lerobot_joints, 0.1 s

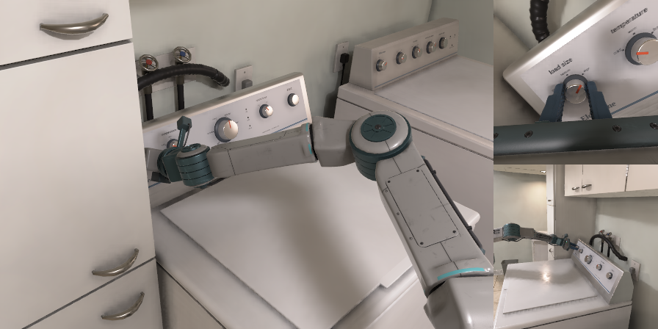R joints 38 72 67 84 33 -35 -59, 860 -22 121, 93 0 -38, -18 -88 -43, 30. Torso joints 580. Camera 41 429 687, 61 -59 -53, -68 -73 3
{"j1.pos": 38.4, "j2.pos": 71.6, "j3.pos": 66.8, "j4.pos": 83.9, "j5.pos": 32.8, "j6.pos": -35.3, "j7.pos": -58.8, "grip.pos": 27, "t1.pos": 580.0}

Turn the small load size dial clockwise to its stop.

{"j1.pos": 38.7, "j2.pos": 72.5, "j3.pos": 68.0, "j4.pos": 83.8, "j5.pos": 33.1, "j6.pos": -35.8, "j7.pos": -56.4, "grip.pos": 51, "t1.pos": 580.0}
